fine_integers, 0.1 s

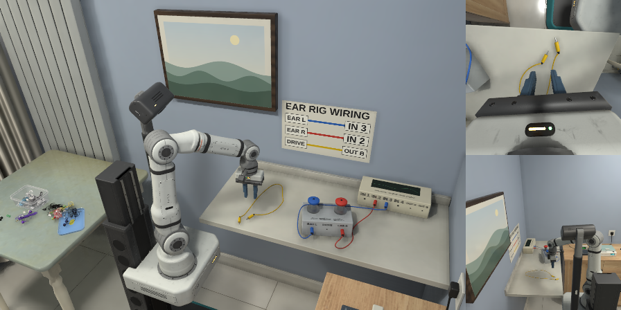R 278 298 127, 0 0 -100, -99 -12 0, 30. Base. Camera 794 -901 1144, -37 76 -53, 91 40 -6
27812,29770,12731,23510,-20835,-2,2984,0,0,0

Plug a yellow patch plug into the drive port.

27750,29853,10915,21901,-22520,-2,2984,-22,0,-1
